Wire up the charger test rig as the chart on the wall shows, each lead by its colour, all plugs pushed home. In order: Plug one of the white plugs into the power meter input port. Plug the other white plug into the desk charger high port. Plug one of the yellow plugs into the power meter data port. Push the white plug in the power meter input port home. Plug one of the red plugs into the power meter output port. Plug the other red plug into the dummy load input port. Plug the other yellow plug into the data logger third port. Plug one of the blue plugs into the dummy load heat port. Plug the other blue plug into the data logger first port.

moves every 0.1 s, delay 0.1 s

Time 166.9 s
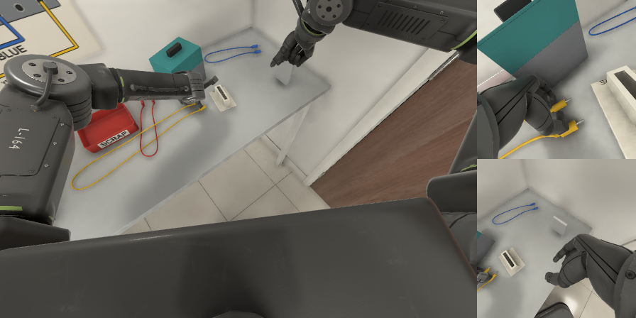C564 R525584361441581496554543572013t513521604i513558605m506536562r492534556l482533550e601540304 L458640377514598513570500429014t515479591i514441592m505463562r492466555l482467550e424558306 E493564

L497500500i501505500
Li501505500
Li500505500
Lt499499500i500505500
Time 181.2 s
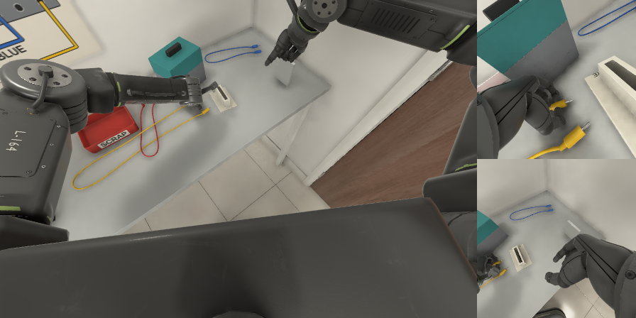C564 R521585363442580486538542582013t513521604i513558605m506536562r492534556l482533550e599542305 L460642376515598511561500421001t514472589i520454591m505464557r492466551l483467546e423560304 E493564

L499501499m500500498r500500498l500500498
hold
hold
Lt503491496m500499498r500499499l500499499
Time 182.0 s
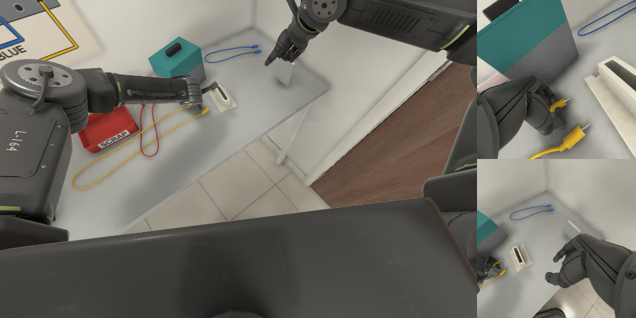C564 R521585363442580486538542582013t513521604i513558605m506536562r492534556l482533550e599542305 L460642376515598512561500421002t515472589i516454591m505463553r492466548l482466543e423560304 E493564

R496500501501496500500i500496499 L499497498
R493500502502492501500t500510498i501489497m500500499r500500498l500500499 L500492498
R491500504504487501500t500502500i500498500m500501500r499500500l500500499 L501487497
R489500505505483502500t501506499i501494499r500500499 L502479493t500494498i501506497r500499499
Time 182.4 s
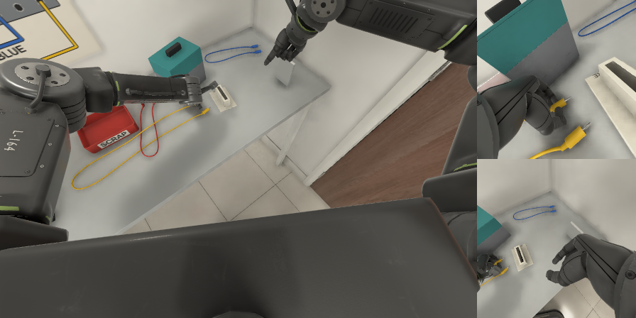C565 R520585364443580484533541585003t513527604i513550604m506536561r492534555l482533550e599542305 L460641376515598512561500421002t515472589i516453591m505463553r491465547l482465543e422559304 E493564

R487500506506480502500t500498501i500503501r500500501l500500501 L503472489t500496499i501504498
R486501506507479503500t500504499i500496499r501500500l501500500 L503466486r500499500
R485501507507479503500t499497501i499504501r500500501l500500501 L504463485499498499500t501495498i501505497e489475497
R486501508508479503500 L503464486499494498500t501494498i501506497e492477498
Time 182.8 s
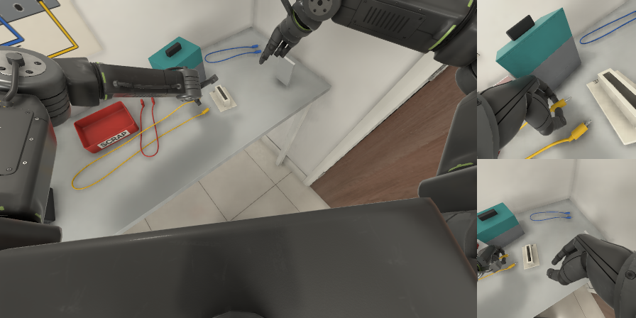C565 R516586366446580475508534594002t513529604i513549604m506537562r492534555l482533550e597545307 L461630372515598512561500421002t515473590i516453592m505463553r491464547l482465542e418552303 E493564

R486501508508479503500e492505505 L503467489498489496500t501493497i501507496e497481499
R486502508509479503500e490507507 L502471493497485494500t501492496i501508495
R485502507509480503500 L502475496497482492500t501491496i501509495
R484501506510480503500 L502476497497480492500t501490496i502509495
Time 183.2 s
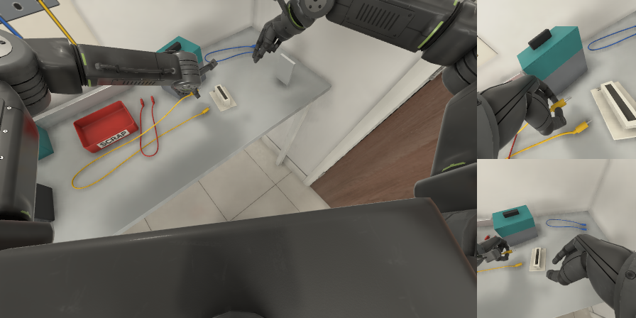C565 R511586369449581470487527595006t512526605i513553605m506537562r492534556l482533550e594546309 L462620369518598512570495429002t515472590i515453591m505463553r491464547l482465542e416546303 E493564

R485502506511481503500 L501477497497479492500t501492497i502508496e505488501
R485502506512482503500 L501476497497479492500t501495499i501505498e507482501
R486502506513482504500 L501476496497480492500t501497499i500504498e510478502
R486501505514482504500 L502476496497480492500t501495499i500506497e510477501
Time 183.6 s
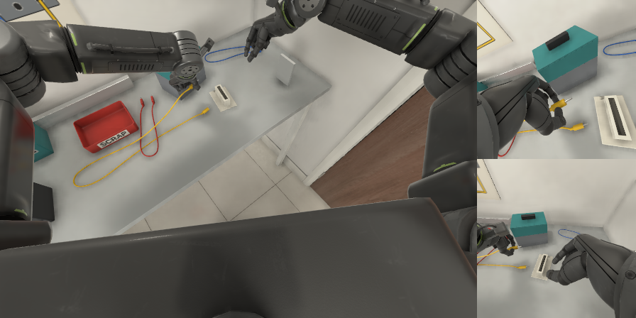C565 R507587372453583470465514592006t512526605i513553605m506537562r492534556l482533550e591549311 L463612369525596514584486448002t514472590i516453592m505463553r491464547l482465542e418542303 E493564

R487501505515483505500 L502477496497480492500t501494498i501507496e511478501
R486501505515484505500 L503477496497479492500t501493497e511479500
R486502506516485505500 L503478496497479492500i501506496e512479500
R485501506516485504500 L503477496497480492500t501495498i500505497e512479499
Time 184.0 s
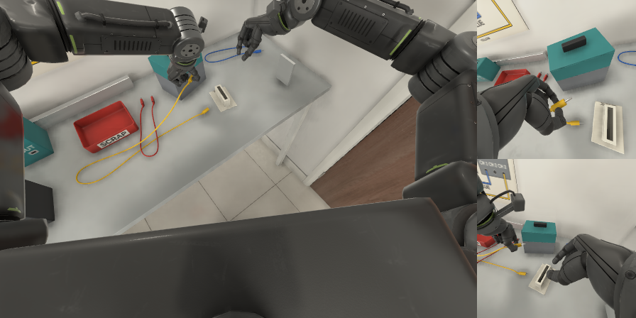C565 R501588374455586475444494583006t512526605i513553605m506537562r492534556l482533550e588555313 L464604368531593518593475473002t514473590i516453592m505463553r491464547l482465542e421532303 E493564

R486501506517486504500 L502478496497480492500t501496498i500504497e511479498
R486502505518487504500 L502480497497482492500i501505497e511481498
R486503505519489504500 L501482498497484493500t501494498i501506497e511483498
R486502504520490504500 L501487498498488495500t501496499i501504498e510487499
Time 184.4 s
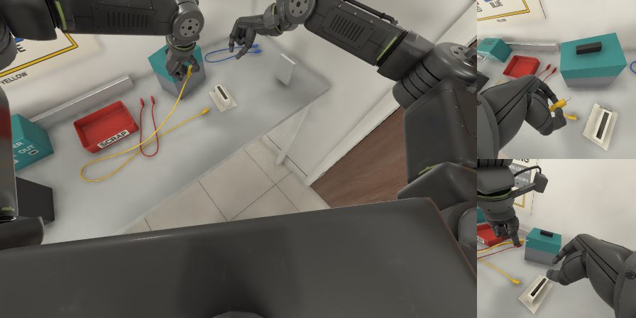C565 R496588377454588486433476570006t512526605i513553605m506537562r492534556l482533550e585560314 L465597367535591523594465495002t515473590i515453591m505463553r491464547l482465542e425525302 E493564

R485502504520491503500 L500491498499492497500l500500501e507491499
R486502504521492503500 L500495498m500500501
R486502505521493503500
R486502505521493504500
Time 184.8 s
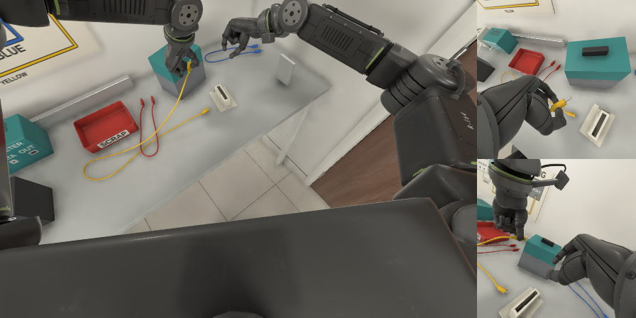C565 R492589379452588500428460556006t512526605i513553605m506537562r492534556l482533550e583563314 L465595367536590524593463502003t515473590i516453592m505463553r491464547l481465543e426522301 E493564

R486503505521493504500
R487503504520494504500
R489503503518495503500
R492501502513497502500
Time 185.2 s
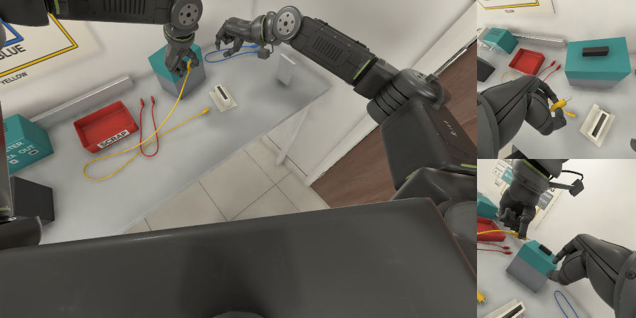C565 R487590382447583516426445539006t512526605i513553605m506537562r492534556l482533550e580570313 L465595367536590524593463502003t515473590i516453592m505463554r491464547l481465543e426522301 E493564

R495501502509498502500
R497500501505499501500
hold
hold
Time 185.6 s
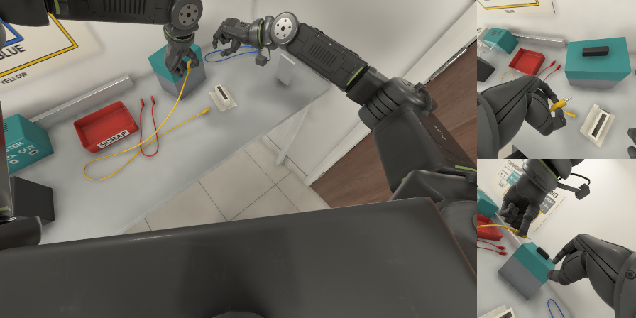C565 R486590383445580524426440531006t512526605i513553605m506537562r492534556l482533550e578574313 L465595367536590524593463502003t515473590i516453592m505463554r491464547l481465543e426522301 E493564

hold
B500501501
B500505507
R499499498 B501513519
B502522533
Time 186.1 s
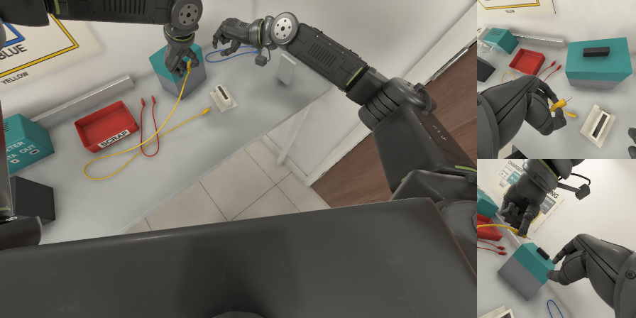C565 R486590383445580524426440531006t512526605i513553605m506537562r492534556l482533550e577574312 L465595367535590524593463502003t515473590i516453592m505463554r491464547l481465543e425522301 E493564

B502531546
B502539557
B502545566
B501549572
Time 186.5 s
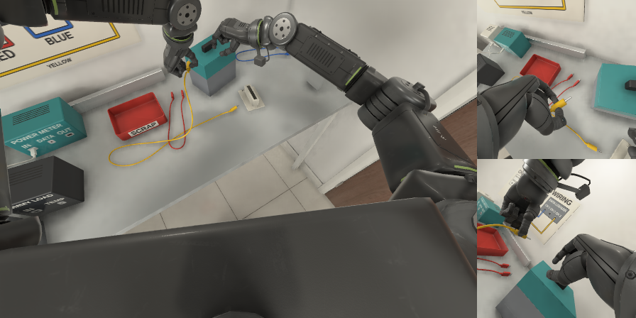C565 R485591383445580524426440531006t512526605i513553605m506537562r492534556l482533550e577574312 L464595367535590524593463502003t515473590i516453592m505463554r491464547l481465543e425522301 E493564

B501551576
B501551576
B501550574
B502547569
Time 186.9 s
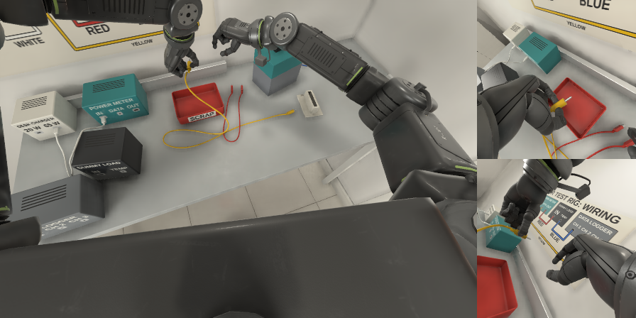C565 R486590383445580524426440531006t512526605i513553605m506537562r492534556l482533550e578574312 L465595367536590524593463502003t515473590i516453592m505463554r491464547l481465543e426522301 E493564

B502541561
B502534551
B501526539
B501517525
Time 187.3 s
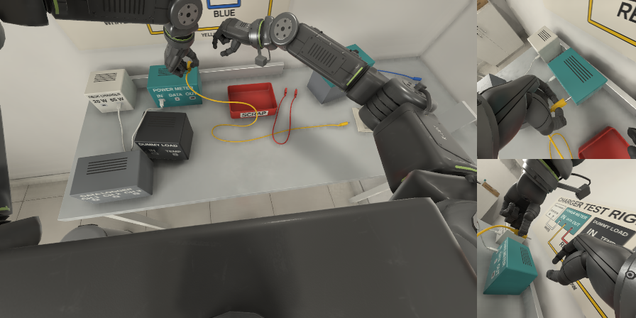C565 R486591383446581524426441531006t512526605i513553605m506537562r492534556l482533550e580574312 L465595367536590524593462502003t515473590i516453592m505463554r491464547l481465543e427522301 E493564

B500508511
hold
hold
hold
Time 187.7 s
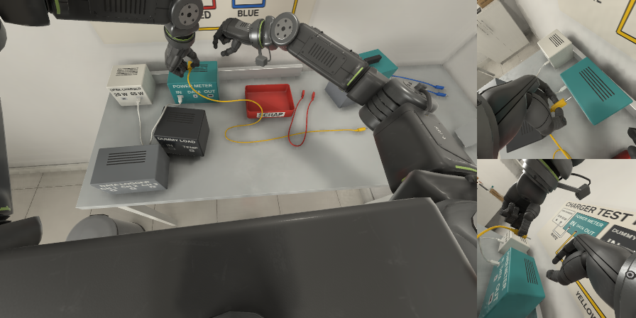C565 R486590383445580524426440531006t512526605i513553605m506537562r492534556l482533550e579574312 L465595367536590524593463501003t515473590i516453592m505463554r491464547l481465543e427522301 E493564

hold
hold
hold
hold
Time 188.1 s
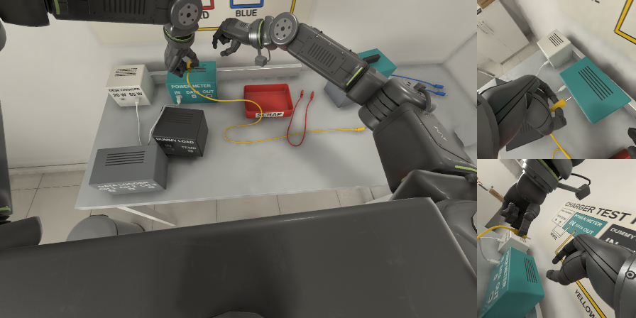C565 R486590383445580524426440531006t512526605i513553605m506537562r492534556l482533550e578574313 L465595367536590524593463502003t515473590i516453592m505463554r491464547l481465543e426522301 E493564

hold
hold
R496503498 L499502499t500495498
R492508497 L498505498
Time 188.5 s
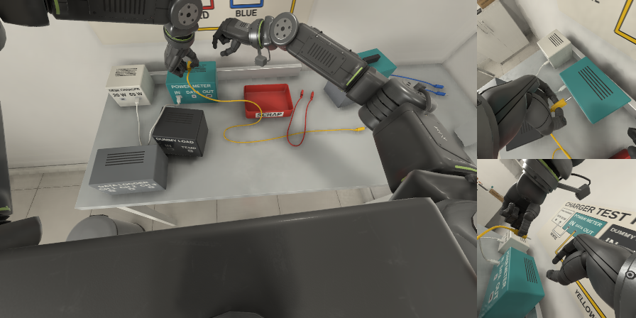C565 R486590383445580524426440531006t512526605i513553605m506537562r492534556l482533550e578574312 L465595367536590524593463502003t515473590i516453592m505463554r491464547l481465543e426522301 E493564

R484517496500499500500 L496511498499501500500
R479525496500498500500 L493516497498502500500
R477532495 L490522497497502500500
R481535494 L488527496497502499500
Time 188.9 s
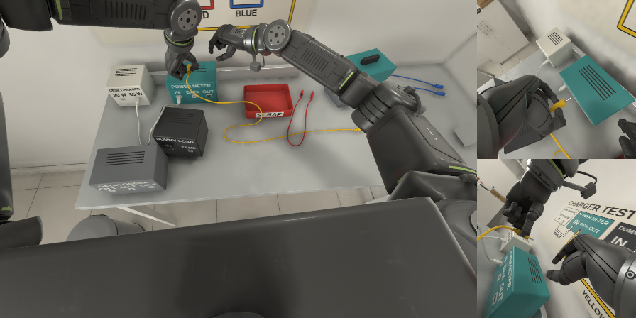C565 R480597383445580523426440530006t512526605i513553605m506537562r492534556l482533550e572579313 L463599367536591522593463501003t514473590i516453592m505463554r491464547l481465543e425525302 E493564

R488536495501499500500 L488530497497502499500
R494535496 L489531497497502500500
R497528497 L492532498498502500500e502519506
R498518498 L495533498
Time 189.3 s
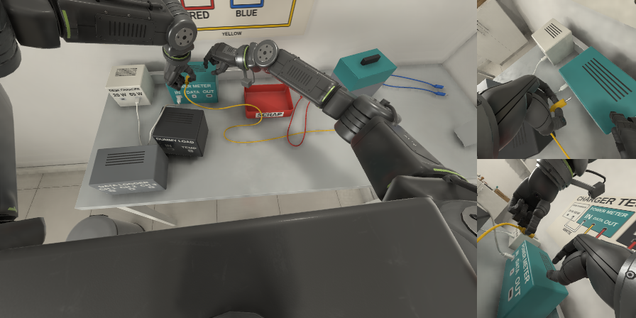C565 R477608382445580523425440529006t512526605i513553605m506537562r492534556l482533550e569585311 L460608366537591518593462500003t514473590i516453592m505463554r491464547l481465543e423530303 E493564

R500510498 L499533497
L500533498
Rt501495501 L501535499
Rt501493502 L500535500e503531505
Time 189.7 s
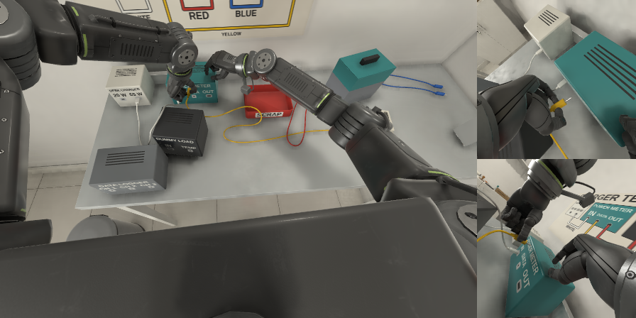C564 R476612382444580523426440529001t512531603i513553605m506537562r492534556l482533550e567588310 L459619366537591517593462500003t514473590i516453592m505463554r491464547l481465543e424536305 E493564

R498503500t501491502 L500531499t501494497i501505497
Rt501490502 L499526499t501493497i501506497m500500499
Rt500489502 L499519499t501494498i501505498
Rt500488503 L499512499t500496498i500504498
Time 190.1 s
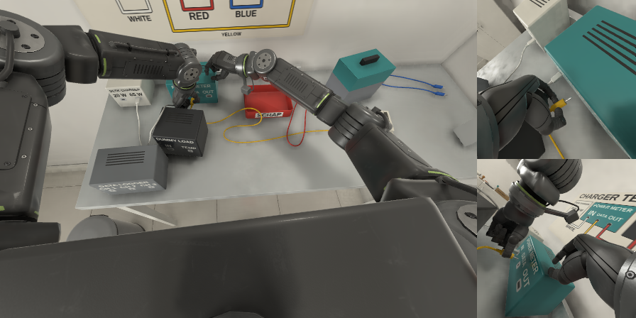C564 R477612382444580523426440529002t513531603i513553605m506537562r492534556l482533550e566588310 L459631366537591517593462500002t514473590i516453592m505463553r491464547l481465543e425545306 E493564

Rt500488503 L499506499
Rt500487503 Lm500500501
Rt500486503
Rt500485503 L499500500
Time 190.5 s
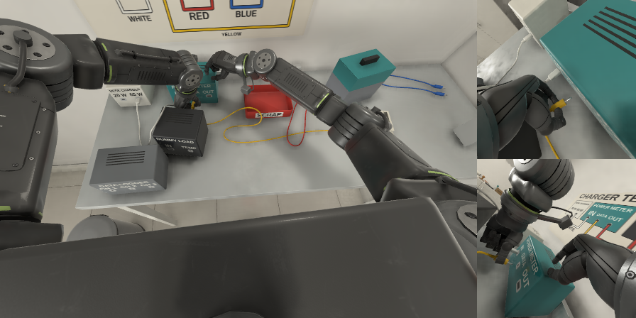C564 R476612382444580523426440529002t513530603i513553605m506537562r492534556l482533550e566588310 L459634366537591517593462500003t514473590i515453592m505463553r491464547l481465543e425547306 E493564

Rt500484503
Rt500483503 Lt501495499i501505498
R498505499t500483503 L500499501500499500500
R498507499t500482503 L500499503499498500500
R498508499t500481503 L500498505499497500500
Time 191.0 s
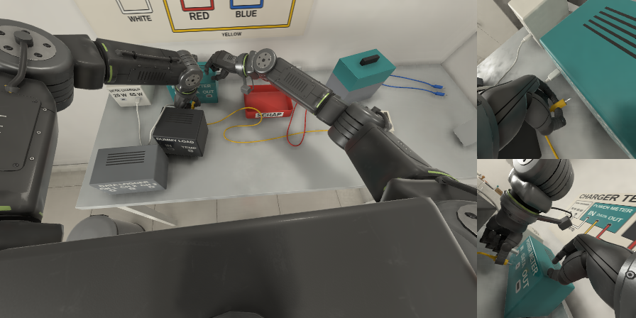C564 R476612382444580523426440529003t513529603i513553605m506537562r492534556l482533550e566588310 L459634366537591517593462500002t514473590i515453592m505463554r491464547l481465543e426547306 E493564

R499510499 L500498506498497500500
Rt500479503 L500497506499497500500
R498510499t500478503
Rt500476503
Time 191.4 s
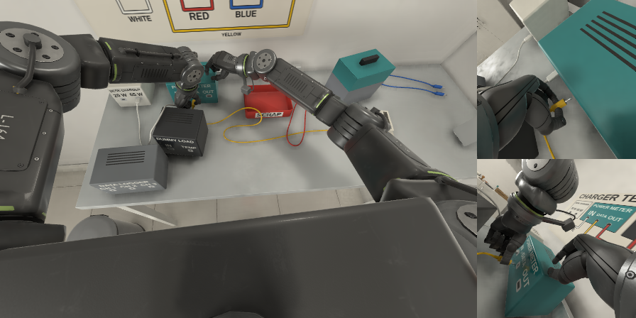C564 R477612382444580523426440529001t513531603i513553605m506537562r492534556l482533550e566588310 L459633368536592517593463504002t514473590i516453592m505463554r491464547l481465543e427549307 E493564

Rt499474503
Rt499473503
Rt499472503
Rt499471503
Rt499470503
Rt499469503 L498501501
Rt499468502 L498501502
L498502502
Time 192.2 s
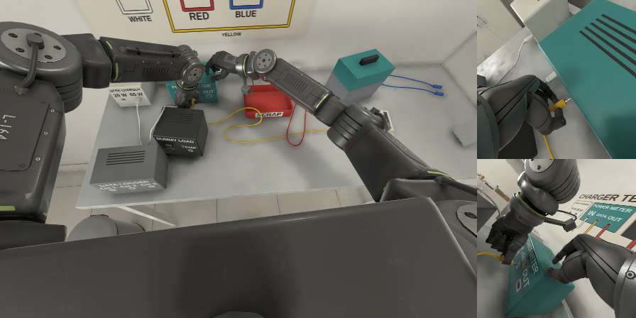C564 R477612382444580523426439529002t513531603i513553605m506537562r492534556l482533550e566588311 L459633369536592518593463504002t514473590i516453592m505463554r491464547l481465543e428549308 E493564

Rt500467501
hold
Rt500466501 L499500500
hold
Rt500466502
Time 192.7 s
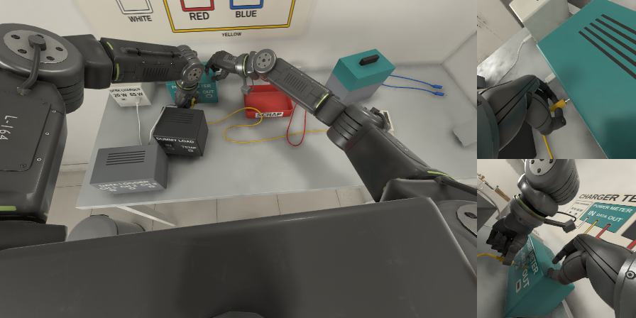C564 R476612383444580523426440529003t513529603i513553605m506537562r492534556l482533550e566588310 L459633369536592518593463504002t514473590i516453592m505463554r491464547l481465543e428549308 E493564

Rt500466502 L499500501
L499501503
L499501504
L499501505
Lt501494498i501506497
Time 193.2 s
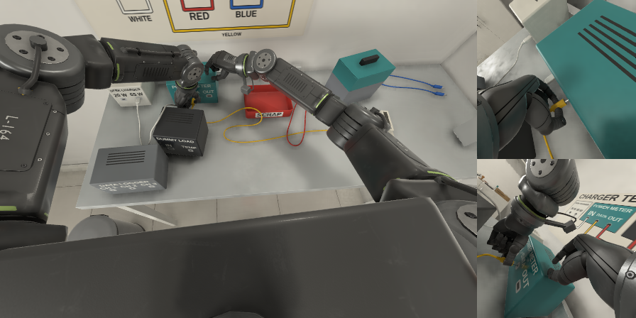C564 R476612383444580523426439529003t513529603i513553605m506537562r492534556l482533550e566588311 L459633370536592518593463505002t514473590i515453592m505463554r491464547l481465543e428550308 E493564

L499500504t501493497i501507496
Lt502494498i501506497m500500499
Rt501466501 Lt502493497i501507496
Lt502492497i501508496
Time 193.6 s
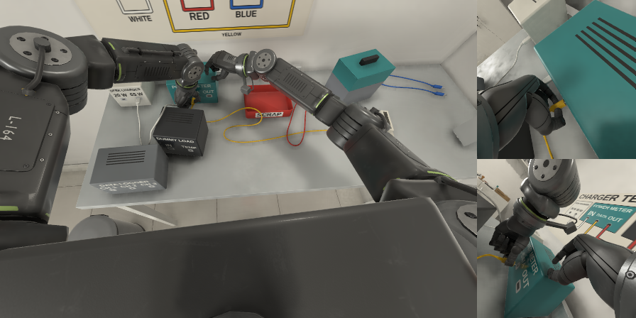C564 R476612383444580523426439529003t513529603i513553605m506537562r492534556l482533550e566588311 L459633371536592518593463505002t513472590i515453592m505463553r491464547l481465543e429550308 E493564

Lt503491496i502509495
Rt501466502 Lt503490495i502510494
Rt501467502 Lt503489495l500500499
Li501511493
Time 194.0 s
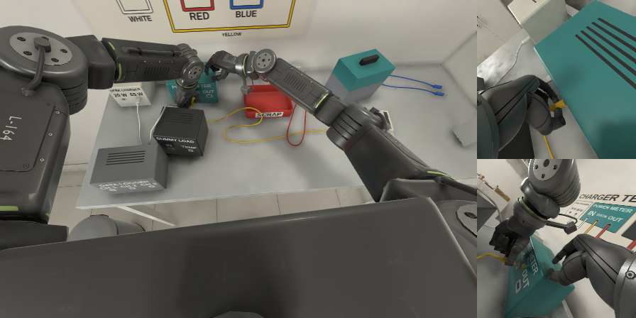C564 R476612383444580523426439529004t513529603i513553605m506537562r492534556l482533550e566588311 L459633371536592518593463505001t514472590i517453592m505463553r491464547l481465543e429550308 E493564

Rt502467502
Lt503488494i501513491l501500500
L500500502t504481489i503518486m500500501
L500500503t504479487i504520484
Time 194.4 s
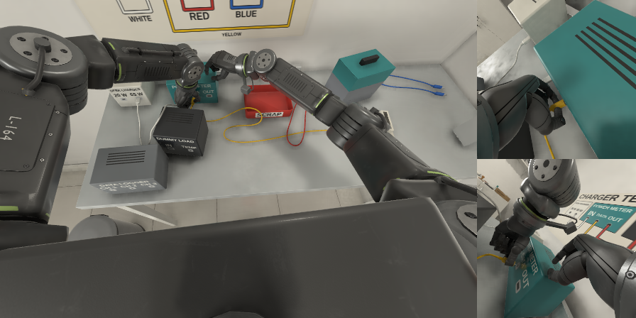C564 R476612383444580523426439529003t513529603i513553605m506537562r492534556l482533550e566588311 L459633371536592518593463505001t514472590i515453592m505463553r491464547l481465542e429550308 E493564

L500500505t505479487
L500500507m500500499
L500500509
L500500510
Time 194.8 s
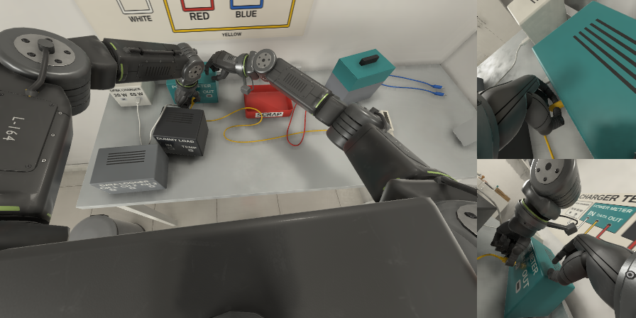C564 R476612383444580523426439529003t513529603i513553605m506537562r492534556l482533550e566588311 L459633372536592517593463505000t512471589i516453592m505463553r491464547l482465543e430551308 E493564

R499510499 L500500510
Rt503467502 L500500510
L500500510
Rt504467501 L500500509
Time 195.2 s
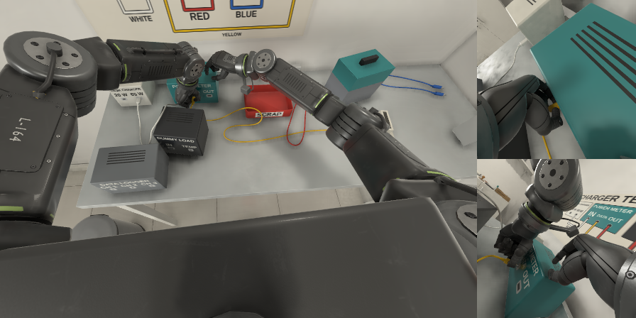C564 R476612383444580524426439529004t511528603i513553605m506537562r492534556l482533550e565588311 L459634374536592518593463505000t510470589i516453592m505463552r491464547l482465543e431552309 E493564

Rt505467501 L500500508501501500500
hold
L500500506
Rt506467502
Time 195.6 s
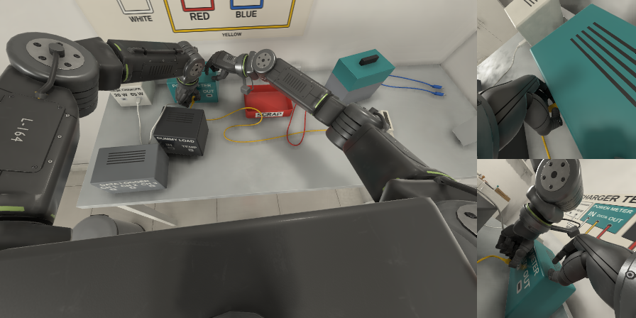C564 R476612383444580524426439528004t512528603i513553605m506537562r492534556l482533550e565588311 L459634375536592518593463504000t510470589i515453592m505463552r491464547l482465543e432552309 E493564

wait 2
L501500506
Rt507467501 L501501507
L502501508
hold
Rt507468502 L502501508
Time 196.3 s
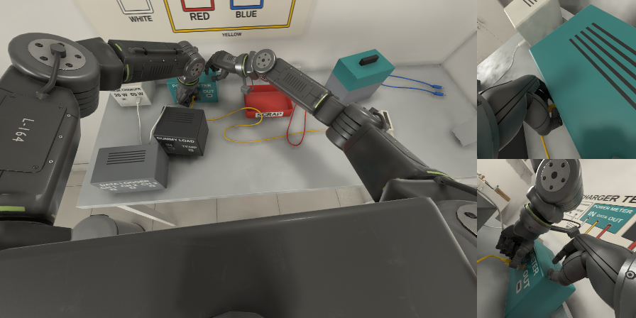C564 R476612383444580524426439528004t512528603i513553605m506537562r492534556l482533550e565588311 L459634375536592518593463504000t510470588i515453592m505463552r491464547l482465543e432553309 E493564

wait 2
Rt508468502
hold
Lt507481489i505521484
hold
L501501507
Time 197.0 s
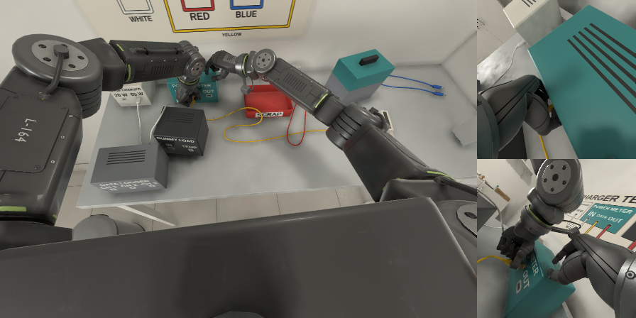C564 R476612383444580524426439528004t513529603i513553605m506537562r492534556l482533550e566588311 L459634375536592518593463504000t510470588i515453592m505463552r491464547l482465543e433553309 E493564

Rt508467501
L502500508
hold
hold
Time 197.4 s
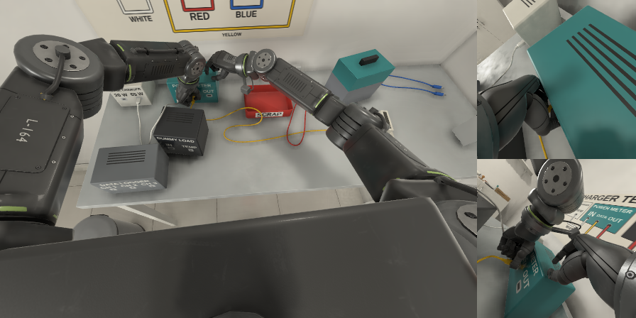C564 R476612383444580524426439528004t513529603i513553605m506537562r492534556l482533550e566588311 L459634376536592518593463504000t508469588i515453592m505463552r491464547l482465543e433553309 E493564

hold
Rt507467501
hold
hold
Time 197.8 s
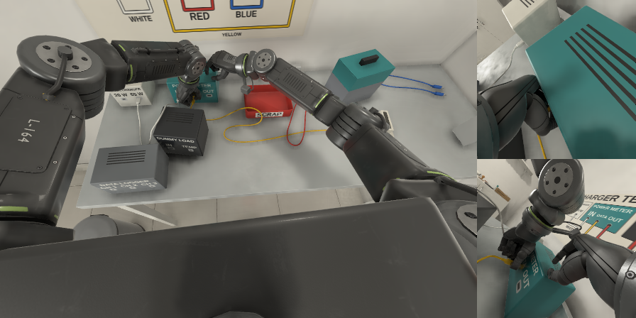C564 R476612383444580524426439529004t513529603i513553605m506537562r492534556l482533550e565588311 L459634376536592518593463504000t508469587i515453592m505463552r491464547l482465543e434554309 E493564

L501500506
L502500507
Rt506468502 L502500508
L502500508
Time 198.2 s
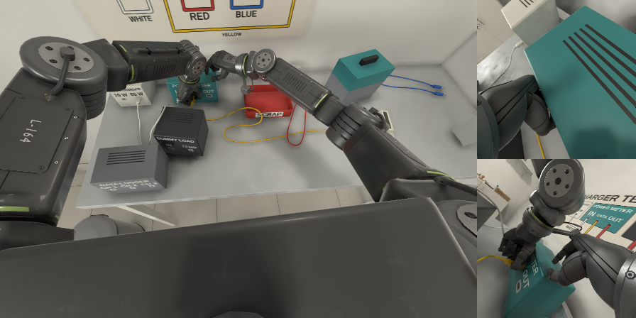C564 R476612383444580524426439529004t513528603i513553605m506537562r492534556l482533550e565588311 L460634377536592518593463504000t508468587i515453592m505463552r491464547l482465543e434554309 E493564

Rt506468502 Lt508481490i505519484
hold
hold
hold
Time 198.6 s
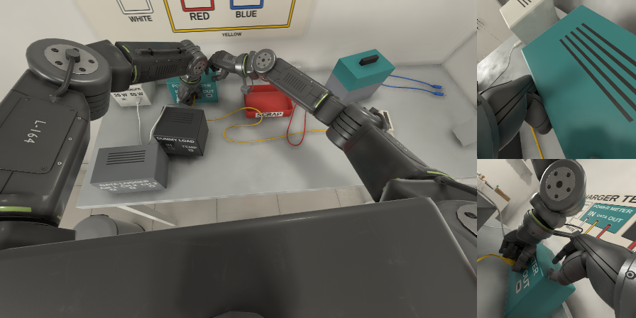C564 R476612383444580524426439529004t513528603i513553605m506537562r492534556l482533550e566588311 L460634377536592518593463504000t510467589i516456591m505462552r491464547l482465543e435555309 E493564

L499498506t508481487m500500501
Rt506469502 L498498505
L497497505
L496497504
hold
Rt505469502 L496496504
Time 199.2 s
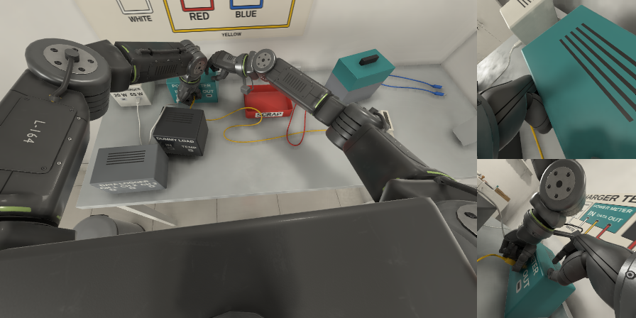C564 R476612383444579524426439529003t513529603i513553605m506537562r492534556l482533550e565588311 L460634377536592518593463504000t510467589i516456592m505462552r491464547l482465543e435554309 E493564

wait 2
Rt504469503
L496497504
Rt503470503
hold
L496497503
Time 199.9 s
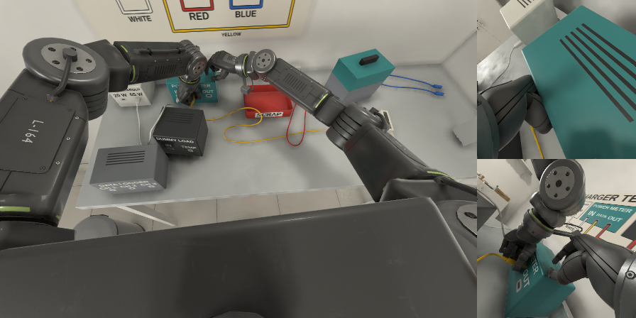C564 R476612383444579523426439529002t514530603i513553605m506537562r492534556l482533550e565588311 L459634377536592518593463504000t510467589i516457592m505462552r491464547l482465543e434554309 E493564

L496497502
Rt502469502 L496497501
L496498500
Lt507483488i504516486m500500501l500500501
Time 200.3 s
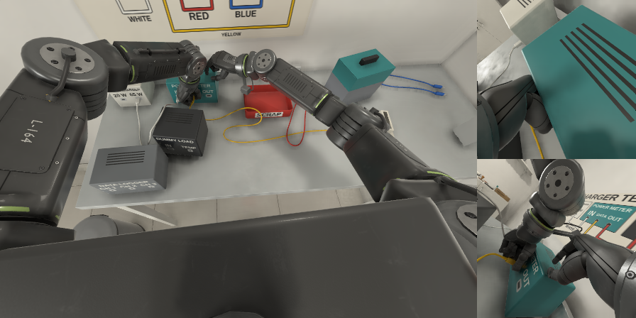C564 R476612382444580523426439529002t514530602i513553605m506537562r492534556l482533550e565588310 L459634376536592518593463504000t510467589i516457591m505462552r491464547l482465543e434554309 E493564

Rt501469502 Lt505493496i501505494m500500502r500500502l501501503
Rt500469503 Lt504505500i499492499m500502506r500503505l501502506
Lt503509502i498487500m500501509r500503506l500501504
Lt503510502i497485501m500500509r500501505l500501502
